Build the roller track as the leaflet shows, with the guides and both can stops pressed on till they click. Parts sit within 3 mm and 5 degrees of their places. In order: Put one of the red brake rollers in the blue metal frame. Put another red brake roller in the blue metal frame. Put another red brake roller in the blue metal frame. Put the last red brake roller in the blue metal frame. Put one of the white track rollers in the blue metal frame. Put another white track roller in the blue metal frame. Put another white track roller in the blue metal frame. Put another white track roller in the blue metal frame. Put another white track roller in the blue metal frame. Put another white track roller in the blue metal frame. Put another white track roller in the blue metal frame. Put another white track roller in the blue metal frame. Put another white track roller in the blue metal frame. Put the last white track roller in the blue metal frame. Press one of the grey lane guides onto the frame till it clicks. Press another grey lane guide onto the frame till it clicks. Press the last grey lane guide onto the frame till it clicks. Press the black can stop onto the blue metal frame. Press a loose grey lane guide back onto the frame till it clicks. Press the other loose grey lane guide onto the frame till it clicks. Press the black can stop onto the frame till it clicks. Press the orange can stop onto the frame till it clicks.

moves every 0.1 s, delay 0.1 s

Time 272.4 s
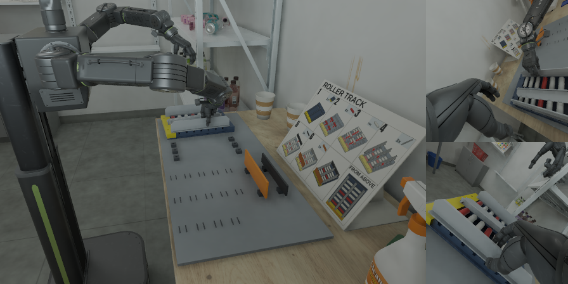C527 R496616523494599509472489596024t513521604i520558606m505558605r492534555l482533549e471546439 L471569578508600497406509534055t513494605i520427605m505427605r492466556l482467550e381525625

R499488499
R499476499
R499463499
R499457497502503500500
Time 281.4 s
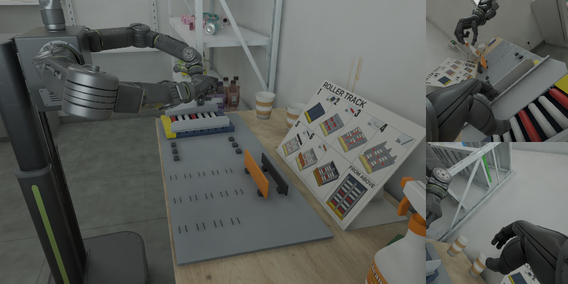C527 R501576489554564554546423545025t513521604i520558606m505558605r492534556l482533550e440542388 L487605549502600494466507594039t514487604i520435605m506435605r492464547l482465543e417545610

Ri500502500 L499481499502490501500
Rt500499500 L499485499504484502500
L499490499505480503500
L499492499506478504500
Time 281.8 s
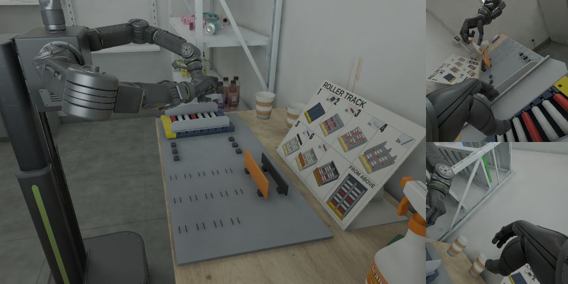C527 R501576489554564554546423545030t512518604i520561605m505561605r492534556l482533550e440543388 L487600549502600496458505590039t514487604i520435605m506435605r492464547l482465543e417540611

L499493499505477504500e503468491
L499493499505476505500
L500493499505476505500
L500493498505476505500
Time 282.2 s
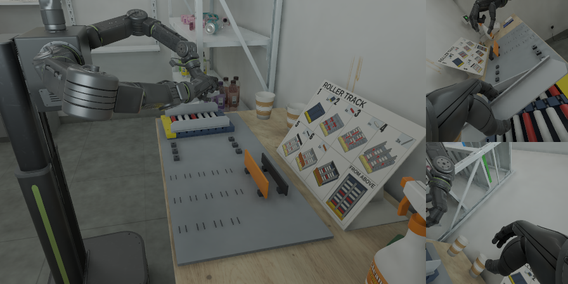C527 R501576489554564554546423545030t513518604i520561605m505561605r492534556l482533550e440542388 L487598549496600502434496575039t514487604i520435605m506435605r492464547l482465543e418527607

L500494498505476505500
L500494498504476506500e507484486
L500494499503476506500e506491489
L500494499503476506500e507497491
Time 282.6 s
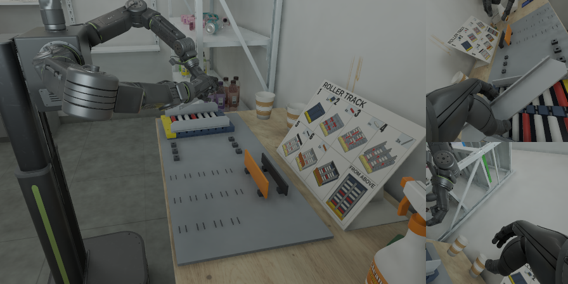C527 R501576489554564554546423545030t513518604i520561605m505561605r492534556l482533550e440542388 L487597548490599505419489557039t514487604i520435605m506435605r492464547l482465543e419521603

L500494499503476506500
L500494498502476507500
L500494497502477507500
L500495497501477507500
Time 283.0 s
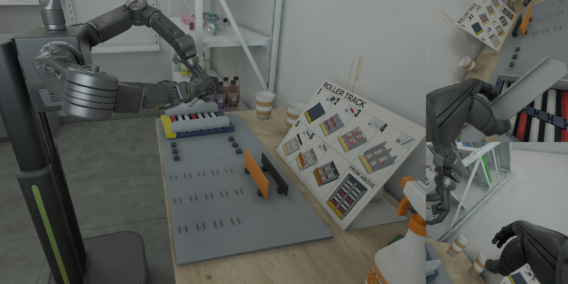C527 R501576489554564554546423545030t513518604i520561605m505561605r492534556l482533550e440542388 L487595548480598504407480530039t514487604i520435605m506435605r492464547l482465543e422518599

L500495497501477507500
R498499502 L500495498501476507500
R494500507501500499500 L500496498500476507500
R489501514502500498500e510506508 L500496498500476507500e508494484
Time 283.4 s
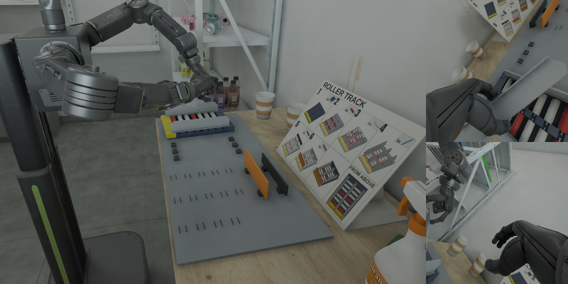C527 R501576489554564554546423545030t513518604i520561605m505561605r492534556l482533550e440542388 L487593547473596500404473508039t514487604i520435605m506435605r492464547l482465543e423516595

R484503523503500497500 L501497497499477506500t500484497m499507499e508495485
R479505529504500496500 L500497497498477506500
R477505533505500495500 L500497497498477506500
R475505536505500495500 L500498497498476507500
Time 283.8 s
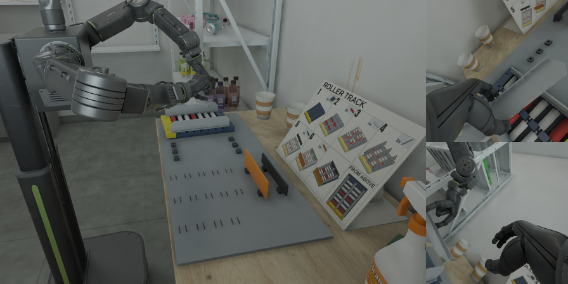C527 R497577495556561556544421543030t513518604i520561605m505561605r492534556l482533550e444544392 L487592545467594491408465483039t513487604i520435605m505435605r492464547l482465543e426514591

R475505536505500495500 L500498497497476506500
R475506536505500495500e531511536 L500499497497476506500
R478507537505500495500 L499499497496477506500
R481510538505500495500 L499499497496477506500e505500491
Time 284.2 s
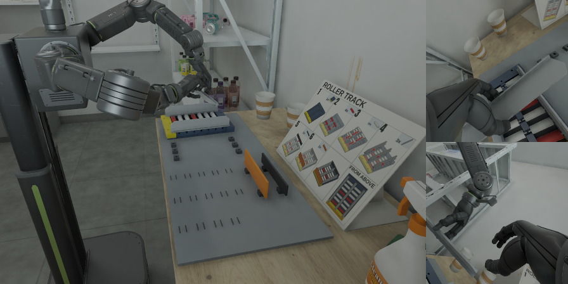C527 R490579506559555559539416538030t513518604i520561605m505561605r492534556l482533550e454547401 L488592544464591478418458460039t513487604i520435605m505435605r492464547l482465543e428514588

R487512539 L499500497495477505500
R492514538 L499500497496478505500
R496514533 L499500498497484503500
R499512526e513509530
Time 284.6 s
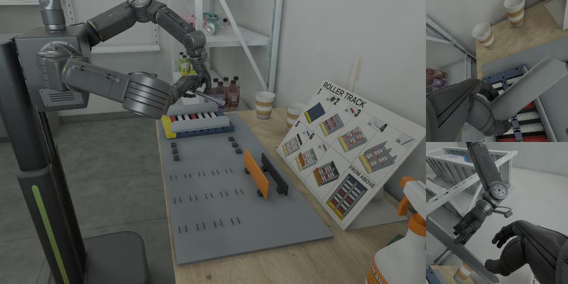C527 R486582519562550561536413535030t513518604i520561605m505561605r492534556l482533550e463553415 L488592542466587465434451443039t513487604i520435605m505435605r492464547l482465543e429514586

R500508516
R500503508
R499500503
hold
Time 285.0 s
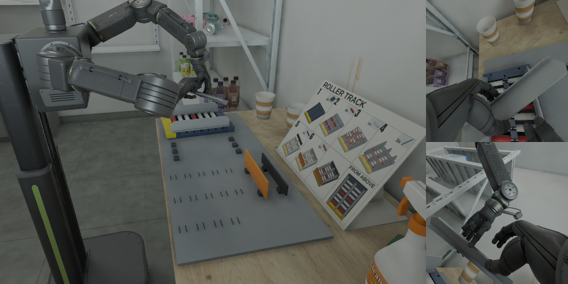C527 R486586526562549561535413535030t513518604i520561605m505561605r492534556l482533550e466555422 L488592542467586461439449439039t513487604i520435605m505435605r492464547l482465543e429515585

hold
R501502504
R504506508
R508509512
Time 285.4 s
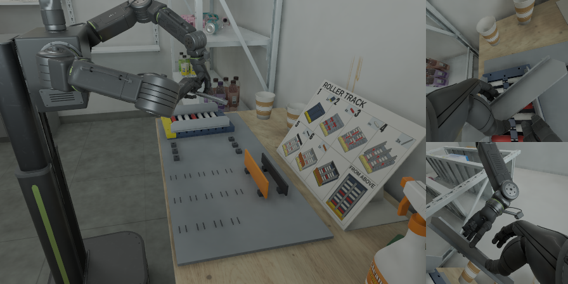C527 R486586526562549561535413535030t513518604i520561605m505561605r492534556l482533550e466555423 L488592542467586461439449439039t513487604i520435605m505435605r492464547l482465543e429515585

R511511515
R512511515
R512511515
R510509512
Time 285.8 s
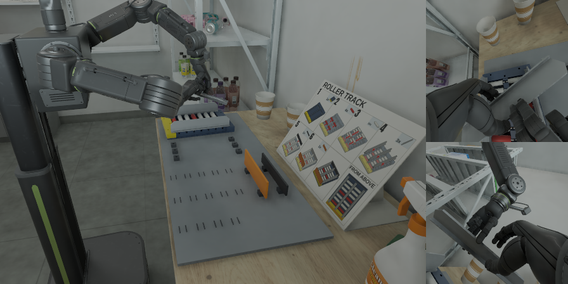C527 R490590531561550561535413535030t513518604i520561605m505561605r492534556l482533550e467558427 L488592542467586461439449439039t513487604i520435605m505435605r492464547l482465543e429515585

R508507510e503502513
R505504506
R503502504
hold
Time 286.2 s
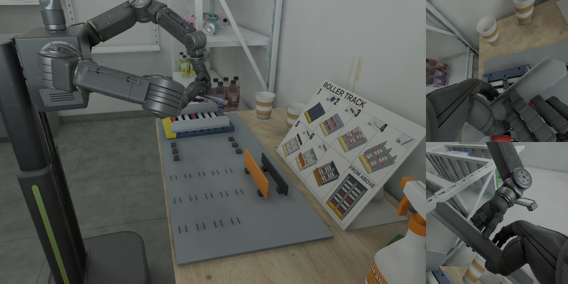C527 R493592534561549561535413535030t513518604i520561605m505561605r492534556l482533550e468559431 L488592542467586461439449439039t513487604i520435605m505435605r492464547l482465543e429514585

L499499500500499500500
hold
hold
hold
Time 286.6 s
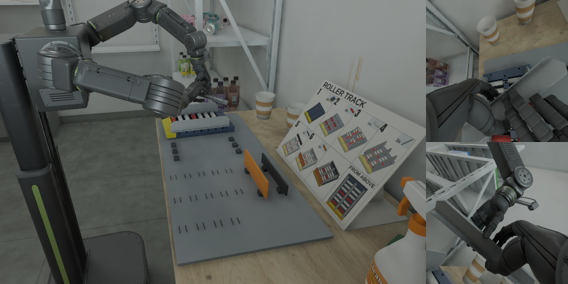C527 R493592534561550561535413535030t513518604i520561605m505561605r492534556l482533550e468559431 L488592542467586461440449438039t513487604i520435605m505435605r492464547l482465543e429514585

L498499500
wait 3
Rt500505500i500495500m500496500
hold
Rt500505500i500494500m500496500
Rt500504500i500494500m500496500
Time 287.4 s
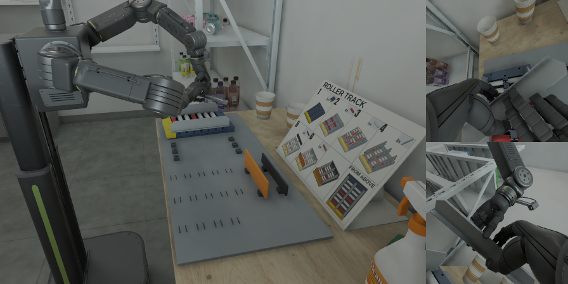C527 R493592534561550561535413535023t513522604i520557605m505558605r492534556l482533550e468559431 L488592542468586461440449438039t513487604i520435605m505435605r492464547l482465543e429514585

Rt500504500i500494500m500496500
Rt500504500i500494500m500496500
Rt500504500i500494500m500496500
Rt500504500i500494500m500496500
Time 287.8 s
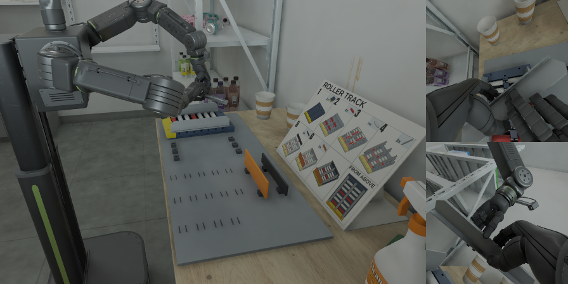C527 R493592534561550561535413535013t513526604i520550606m505553605r492534556l482533550e468559431 L488592542467586461440449438039t513487604i520435605m505435605r492464547l482465543e429514585

Rt500504500i500494499m500496500
Rt500504500i500495499m500496500
Rt500505500i500499499m500495500
Rt500499500m500495500
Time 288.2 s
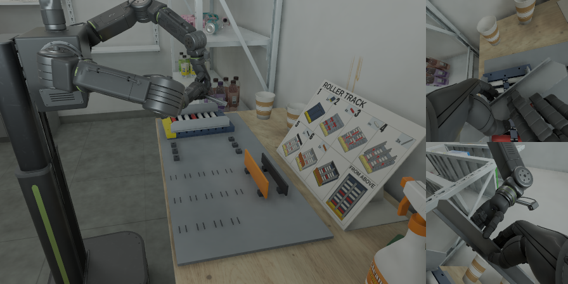C527 R493592534562550561535413535003t513530605i521545606m505548605r492534556l482533550e468559431 L488592542467586461440449438039t513487604i520435605m505435605r492464547l482465543e429514585

Rm500495500
Rt500509497i498495499m500498499
Rt502526489i497489496m499493495r500500498l501500499
Rt505536480i495483492m499487491l501500498
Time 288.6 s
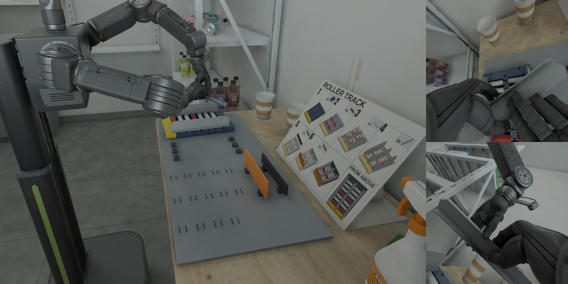C527 R493592534562550561535413535001t513530605i520545605m505544605r492534556l482533550e468559431 L488592542467586461440449438039t513487604i520435605m505435605r492464547l482465543e429514585

Rt506536477i495480489m498484489r500500497
Rt506535478i494480489l500500498
Rr500500498l500500498
Rr500500498
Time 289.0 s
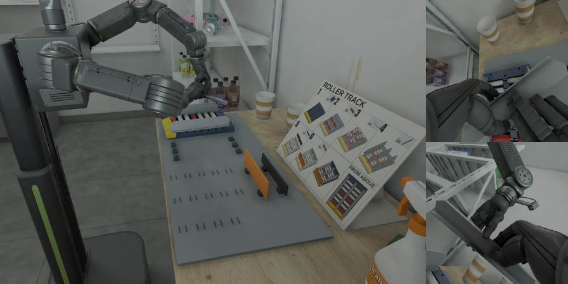C527 R493592534561549561535413535000t513534604i520544606m506544604r492534553l482533547e468559431 L488592542467586461440449438039t513487604i520435605m505435605r492464547l482465543e429514585

Rr500500498l500500498 Lt500489498i499506499m500506498
Lt500496500i500502500m500502500
Rt505535478r500500498l500501498 Lt500501500i500499500m500499500
Lt500501500i500499500m500499500
Lt500501500i500498500m500498500
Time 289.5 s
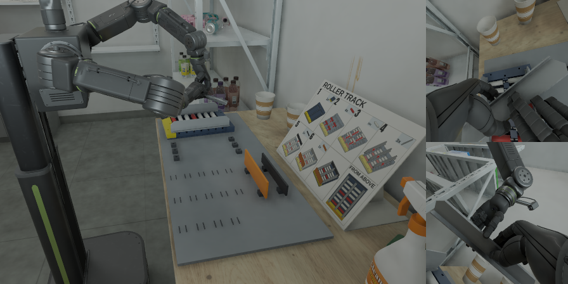C527 R493592534561549561535413535000t513534604i520544605m506544604r492533549l482534544e468559431 L488592542467586461440449438043t513489604i520434605m505433606r492464547l482465543e429514585

Rr500501499l500501499 Lt500502500i500498500m500498500
Lt500505500i500495500m500495500r500501501l500501501
Lt500510500i500490500m500491500r500502503
Rr500501499 Lt500508500i500492500r500501505l500502504
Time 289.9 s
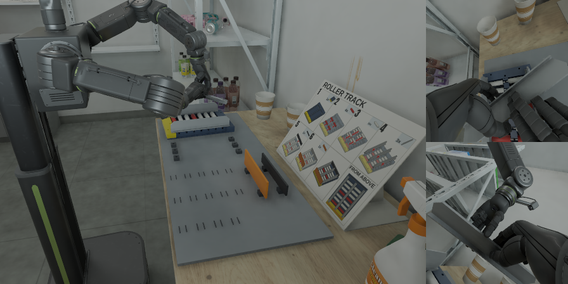C527 R493592534561550561535413535000t512534604i520544605m506545604r492534548l482535543e468559431 L488592542468586461440449438050t512492604i520430606m505429606r492465547l482465543e429514585

hold
Lr500500502
Lr500500502l501500501
Rm498483489r499501499 Ll501500501
Lr500500502l500500501
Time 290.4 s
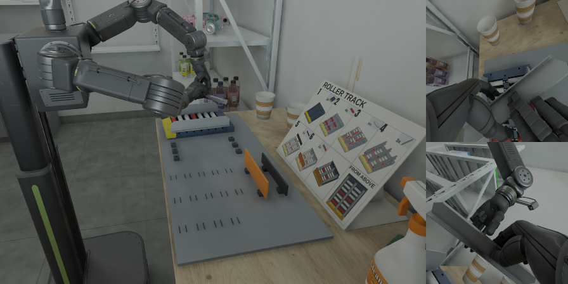C527 R493592534561550561535413535000t512534604i520544605m506545604r492535548l482535543e468559431 L488592542468586461440449438063t512498604i520423605m505423606r492466552l482467547e429514585

L499499500r500500502l500500501
L501493502l500500501
L503486506r500500502l500500501
L504476512l500500501
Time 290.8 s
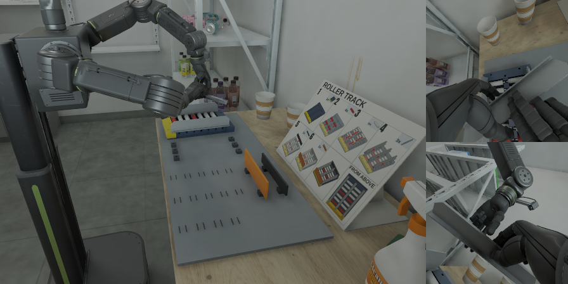C527 R493592534561550561535413535000t512534604i520544605m505544605r491536547l482535543e468559431 L488591542467586461440449438063t512499604i520423605m505423606r492466554l482467548e429514585

L501469519500501500500l500500502
L490468526502502498500
L477471531504504496500e472479523
R498499500 L466475534507506494500e463475526
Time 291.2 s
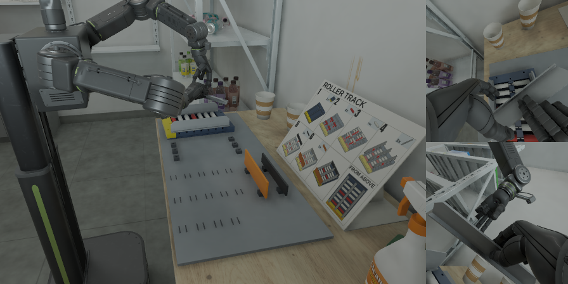C527 R494592534561550561535413535000t512534604i520544605m505544605r491536547l482535543e468559431 L488582548468587462439451439063t512499604i520423605m505423606r492466556l482467550e423510591

L460478535508508492500
L457481534509509491500
L456482534510509491500
L455483534510509491500
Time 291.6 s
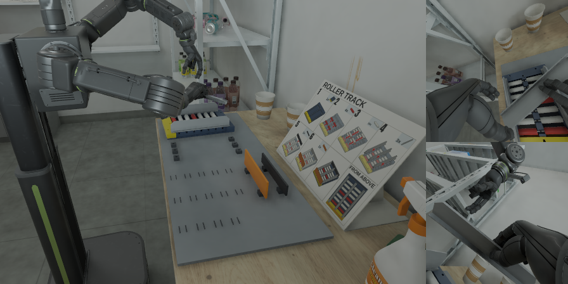C527 R493592534561549561535413535000t512534604i520544605m505544605r491536547l482535543e468559431 L476575560474592472429462440063t512499604i520423605m505423606r492466556l482467550e408502601

L456483535510509490500e447503536
L457486538509509490500
L459488541509509490500
L462491543508509490500
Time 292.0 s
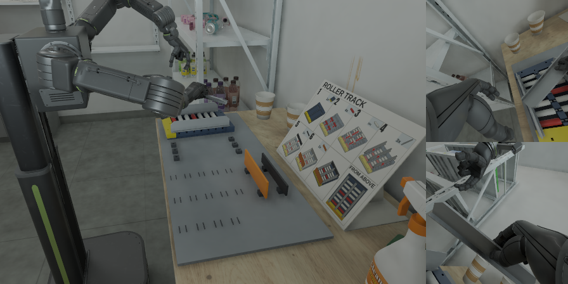C527 R493592534561550561535413535000t512534604i520544605m505544605r491536547l482535543e468559431 L463570572483597484420477444063t512499604i520423605m505423606r492466556l482467550e390504613

L464492544508509490500e440540536
L464493545508509489500e438554534
L465494546508509489500e438569531
L465494546508509488500e438580523
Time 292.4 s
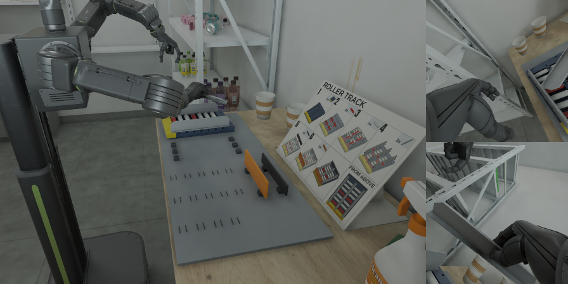C527 R493592534561550561535413535000t512534604i520544605m505544605r491536547l482535543e468559431 L453568586493599492414490451063t512499604i520423605m505423606r492466556l482467550e374514622

L466494547508508489500e441582513
Re500502500 L465494547507508489500e442580501
L465494547507508488500e443571490
L465494548507508488500e442558482
